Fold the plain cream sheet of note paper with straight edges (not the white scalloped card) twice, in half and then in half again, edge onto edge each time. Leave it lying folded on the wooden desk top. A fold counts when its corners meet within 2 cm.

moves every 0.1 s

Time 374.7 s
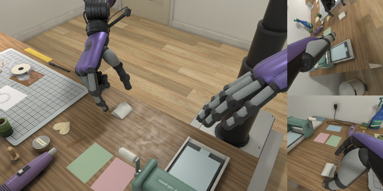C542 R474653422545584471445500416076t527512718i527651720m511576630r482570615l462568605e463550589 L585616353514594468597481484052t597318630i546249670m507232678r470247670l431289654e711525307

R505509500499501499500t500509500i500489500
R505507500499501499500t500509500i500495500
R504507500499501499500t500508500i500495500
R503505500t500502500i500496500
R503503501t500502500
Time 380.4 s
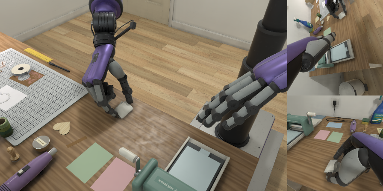C542 R478663419546583467442500419039t526536718i526628719m511576630r483570615l463568604e470561587 L585616353514594468597480484052t597318630i546249670m507232678r470247670l431289654e710525307

R501496500
R503496500502500503500
R503496501503500504500
R504495500504500506500
R503495499505500508500
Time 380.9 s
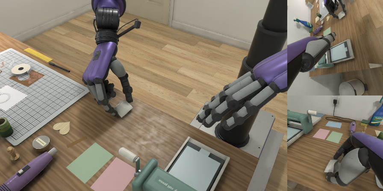C542 R479662419539587472441500419039t526536718i526628719m511576630r483570615l463568604e471564588 L585616353514594468597480484052t597318630i546249670m507232678r470247670l431289654e710525307

R504495499506500509500
R505496499507499510500 L501499501
R505496498508499511500
R505496498508499511500
R505495497508499511500
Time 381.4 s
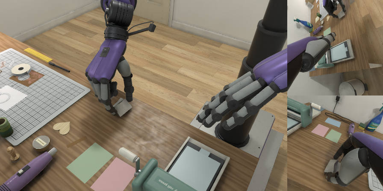C542 R479660419521596484441499419039t526536718i526628719m511576630r483570616l463568604e475571583 L585616353514594468597480484052t597318630i546249670m507232678r470247670l431289654e710525307

R505496498508499511500
R506498498509499512500
R506498497509499512500
R506499497509499512500
R506498497510499512500
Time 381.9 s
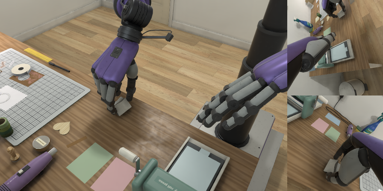C542 R479660418500600499441499419039t526536718i526628719m511576630r483570616l463568604e478581572 L585616353514594468597480484052t597318630i546249670m507232678r470247670l431289654e710525307

R506499497510499512500
R506499497510499512500
R506501498510499513500
R505501498510499513500
R506501498510499512500e506515457
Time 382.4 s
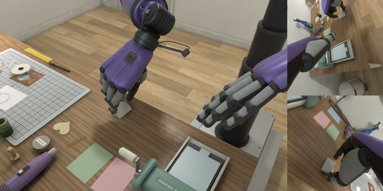C542 R480659418477596515441498419039t526536718i526628719m511576630r483570616l463568604e482591556 L585615353514594468597480484052t597318630i546249670m507232678r470247670l431289654e710525307

R505500497510499512500
R505501497510499512500
R505502498511499512500
R505502498510499512500
R505503497509500512500
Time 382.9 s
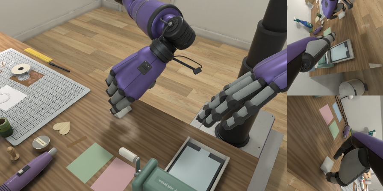C542 R480659418456585530442498419039t526536718i526628719m511576630r483570616l463568604e486597540 L585615353514594468597480484052t597318630i546249670m507232678r470247670l431289654e710525307

R505503497509500511500
R505503498509499511500
R505503498509499511500e508504466
R505504498509500511500
R503503498508500510500
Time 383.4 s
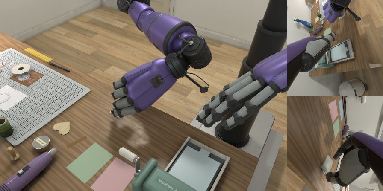C542 R481660417439568542442498419039t526536718i526628719m511576630r483570616l463568604e492601525 L585615353514594468597480484052t597318630i546249670m507232678r470247670l431289654e710525307

R503503499508499509500
R503503499507499509500
R503504500507500509500e515508480
R502504499506500508500e522512485
R502505499506500508500e524513490
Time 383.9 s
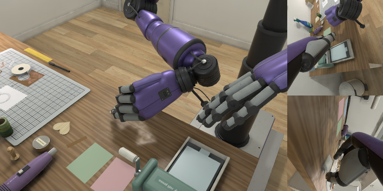C542 R481661417430550550442499419039t526536718i526628719m511576630r483570616l463568604e499605516 L585616353514594468597480484052t597318630i546249670m507232678r470247670l431289654e710525307

R502504500505499508500e522510490
R503505501505499508500e518508490
R502503500504498507500e515506491
R502504501504499506500
R501503501504499505500e513505492
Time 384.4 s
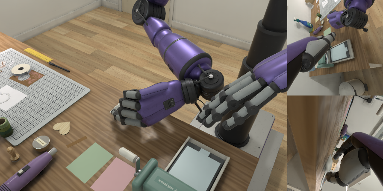C542 R482663417424535554442499419039t526536718i526628719m511576630r483570616l463568604e508610513 L585615353514594468597480484052t597318630i546249670m507232678r470247670l431289654e710525307

R501503501503499505500
R501501501502499503500e509503495
R501499500
hold
hold
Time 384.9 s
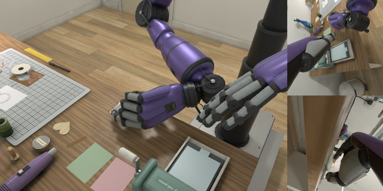C542 R482663417422531555442499418039t526536718i526628719m511576630r483570616l463568604e512611513 L585615353514594468597480484052t597318630i546249670m507232678r470247670l431289654e710525307

hold
hold
R500500501
R500500500
hold
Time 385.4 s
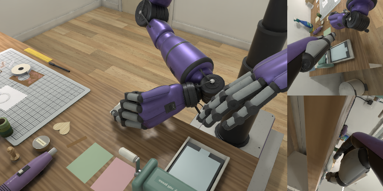C542 R482664417422531554443499418039t526536718i526628719m511576630r483570616l463568604e512611513 L585616353514594468597480484052t597318630i546249670m507232678r470247670l431289654e711525307

hold
hold
R501499501499500499500t500493500i500507500e505501496
R501498501498501498500t500490500i500510500e508503498
R501498501498502498500e510504498
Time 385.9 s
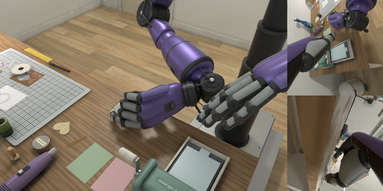C542 R482663417424534555441499419051t526529718i526636719m511576630r483570616l463568604e513612514 L585616353514594468597480484052t597318630i546249670m507232678r470247670l431289654e711525307

R500498501498502498500e511505498
R500498500498501498500e511505498
R501498500498501497500e511504498
R501498501498501497500e512504498
R500498500497502498500e512504497
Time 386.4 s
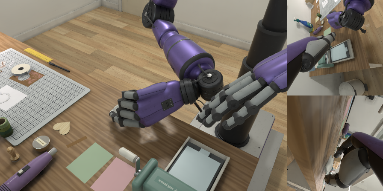C542 R482663417428540557438500421054t526527718i526637719m511576630r483570616l463568604e519615516 L585615353514594468597480484052t597318630i546249670m507232678r470247670l431289654e710525307

R501500500497502498500e512504496
R501501500498501498500e512504496
R500502500498501498500e513503496
R501504501498501498500e513503496
R501504501498501499500
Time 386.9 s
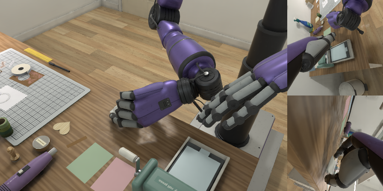C542 R482665416433546558435501424054t526527718i526637719m511576630r483570616l463568604e526617518 L585615353514594468597480484052t597318630i546249670m507232678r470247670l431289654e710525307

R500504501498501500500
R500502501499500500500
hold
hold
hold
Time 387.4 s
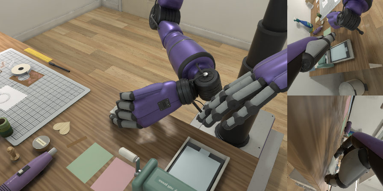C542 R482666416433547558435500424054t526527718i526637719m511576630r483570616l463568604e527617518 L585615353514594468597480484052t597318630i546249670m507232678r470247670l431289654e710525307

hold
hold
hold
hold
hold
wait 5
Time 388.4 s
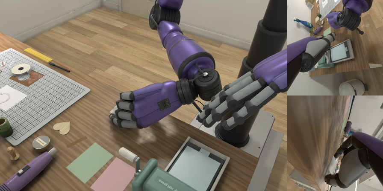C542 R482666416433547558435500424054t526527718i526637719m511576630r483570616l463568604e527617518 L585616353514594468597480484052t597318630i546249670m507232678r470247670l431289654e711525307

hold
hold
hold
hold
hold
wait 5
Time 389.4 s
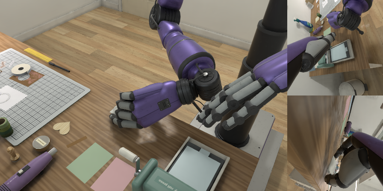C542 R482666416433547558435500424054t526527718i526637719m511576630r483570616l463568604e527617518 L585616353514594468597480484052t597318630i546249670m507232678r470247670l431289654e710525307

hold
hold
hold
hold
hold
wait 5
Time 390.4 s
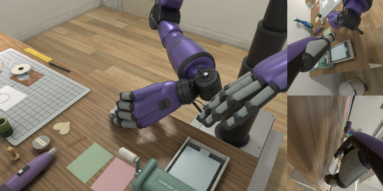C542 R482666416433547558435500424054t526527718i526637719m511576630r483570616l463568604e527617518 L585616353514594468597480484052t597318630i546249670m507232678r470247670l431289654e710525307

hold
hold
hold
hold
hold
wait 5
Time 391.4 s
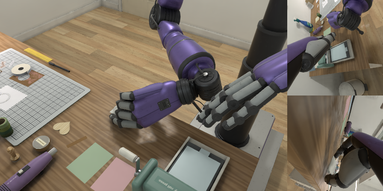C542 R482666416433547558435500424054t526527718i526637719m511576630r483570616l463568604e527617518 L585616353514594468597480484052t597318630i546249670m507232678r470247670l431289654e710525307

hold
hold
hold
hold
hold
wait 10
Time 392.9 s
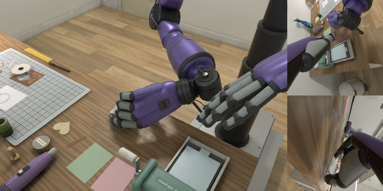C542 R482666416433547558435500424054t526527718i526637719m511576630r483570616l463568604e527617518 L585616353514594468597480484052t597318630i546249670m507232678r470247670l431289654e710525307

hold
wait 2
Rt500510500i500498500
Rt500512500i500489500
Ri500488500
Ri500499500m500500499r500500499l500500499
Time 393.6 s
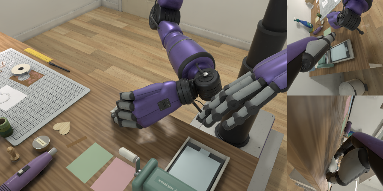C542 R482666416433547558435500424038t526538718i526628719m511576630r483570615l463568604e527617518 L585616353514594468597480484052t597318630i546249670m507232678r470247670l431289654e710525307

Rt500499500i500499500r499500500
Rt500499500i500497500
Rt500501500m500500496r500501497l501501497
Rt500503500i500494500m500500495r500501495l501501496
Rt500504500m500500495l501501496
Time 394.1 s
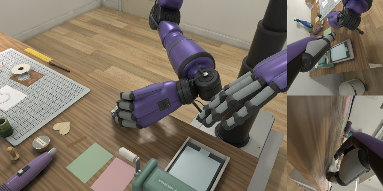C542 R482666416433547558435500424035t526539718i527624720m511576625r482571611l463569601e527617518 L585616353514594468597480484052t597318630i546249670m507232678r470247670l431289654e710525307

Rt500504500i500496500m500500497r500501497
Ri500497500
Rt500503500i500497500m500500501r500501500
Rr500500501l500499501
R501498501m500500502r500500502
R501497501m500500502l501499502
R501496500t500501500i499498500
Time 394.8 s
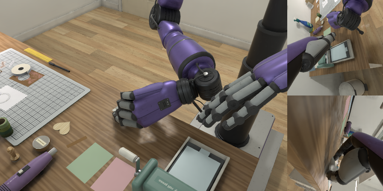C542 R482666416433547558435500424029t526543718i527621720m511576625r483571611l462569601e527617518 L585616353514594468597480484052t597318630i546249670m507232678r470247670l431289654e710525307

R501496500m500500502r500500501
R500495500
R500495501t500502500i500498500r500500501l500500501
R500495501
R500496501m499501501
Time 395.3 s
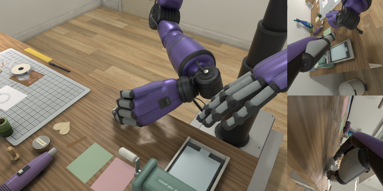C542 R482664416433547557435500424027t526545718i526620720m511575626r483571613l463569602e526617518 L585616353514594468597480484052t597318630i546249670m507232678r470247670l431289654e710525307

R500497501t500501500i500497500
hold
Ri500497499
R501499500t500502500i500497499
Rm500500501
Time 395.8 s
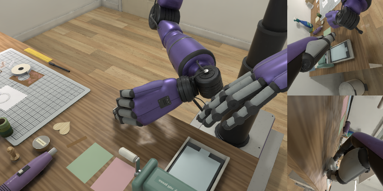C542 R482663416433547558435500424024t526546718i527617719m511576627r483571613l463569602e526617518 L585615353514594468597480484052t597318630i546249670m507232678r470247670l431289654e710525307

hold
hold
R500498501r500500501
R500497501499500500500i499500500m500500501l501500501
R500496501499500499500t500499500m500500502r500499502l501500502
R500496502499500498500i500501500m500501503r500499502
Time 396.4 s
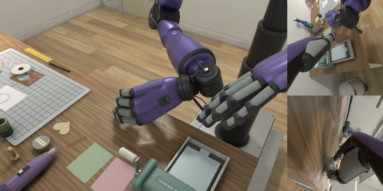C542 R482663416434548557435500424024t527546718i526618719m511575628r483570615l463568604e526617519 L585616353514594468597480484052t597318630i546249670m507232678r470247670l431289654e710525307

R500495502498500498500l500500501e503501497
R500495502497500497500e508502499
R501494502496500496500e510503501
R500492502495500495500e508503503
R500493502494500494500
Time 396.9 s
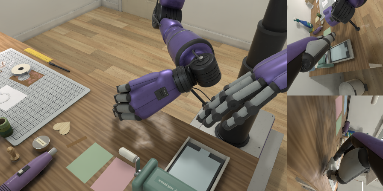C542 R482660417439558554435501424026t526546718i527619719m511576630r483570615l463568604e530619523 L585616353514594468597480484052t597318630i546249670m507232678r470247670l431289654e710525307

R499492502493500493500
R498491502492500493500
R498491503492500492500
R498492502492500491500
R498493503492501491500i499499500
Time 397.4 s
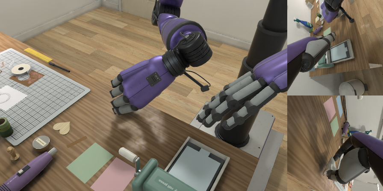C542 R482658416450575544435501424026t526546718i527619719m511576630r483570615l463568604e529619531 L585615353514594468597480484052t597318630i546249670m507232678r470247670l431289654e711525307

R498494503491501491500
R497495504491501491500
R497495504491500491500
R497495504491500491500
R497495504490501490500
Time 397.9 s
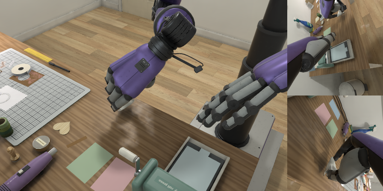C542 R481656417466589530435501424026t527546718i526619720m511576630r483570615l463568604e529619540 L585616353514594468597480484052t597318630i546249670m507232678r470247670l431289654e711525307

R497496504490501490500e495497511
R497496504490501490500
R497497504490500490500
R497497504490500490500
R497497505490501490500
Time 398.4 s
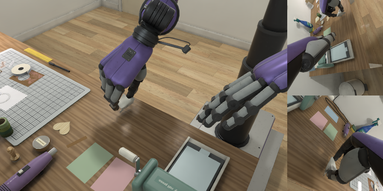C542 R481655417486598513436501424026t527546718i526619720m511576630r483570615l463568604e528617551 L585616353514594468597480484052t597318630i546249670m507232678r470247670l431289654e711525307

R496498505490501490500
R496500505490501490500
R496500504490501490500
R497500504490501490500
R497501504490501490500e488494513
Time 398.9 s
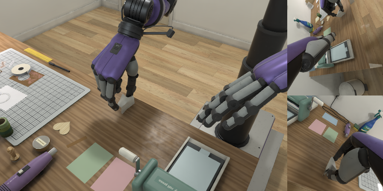C542 R480655418507600495436501424026t527546718i526619720m511576630r483570615l463568604e529615562 L585616353514594468597481484052t597318630i546249670m507232678r470247670l431289654e711525307

R497502504491501490500
R496503505491501491500
R498503504491501491500
R498503504491501491500
R497504504491501491500
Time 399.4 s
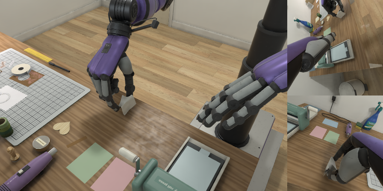C542 R480656418525595480436500423026t527546718i526619720m511576630r483570615l463568604e527611572 L585615353513594468597481484052t597318630i546249670m507232678r470247670l431289654e711525307

R496505504492501491500
R498505504492502491500
R498504504493502492500
R498505504493501493500
R498505503493501493500
